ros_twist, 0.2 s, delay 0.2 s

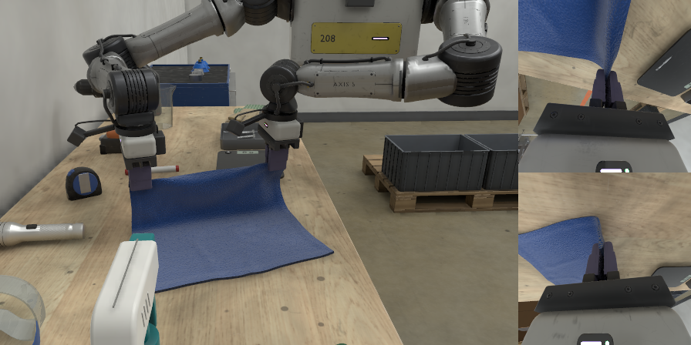R 428 -437 103, -11 -5 -99, -92 -38 12, 4. L 314 -184 103, -11 -5 -99, -92 -38 12, 4. Base. Camera 1200 -192 416, -93 -3 -35, -3 100 0

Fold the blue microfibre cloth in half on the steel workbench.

right_twist: {linear: {x: 0.174, y: 0.072, z: -0.008}, angular: {x: -0.10, y: 0.26, z: 0.00}}
right_gripper: {position: 0.000}
left_twist: {linear: {x: 0.174, y: 0.071, z: -0.006}, angular: {x: -0.11, y: 0.24, z: 0.00}}
left_gripper: {position: 0.000}
cmd_vel: {linear: {x: 0.000, y: 0.000}, angular: {z: 0.00}}
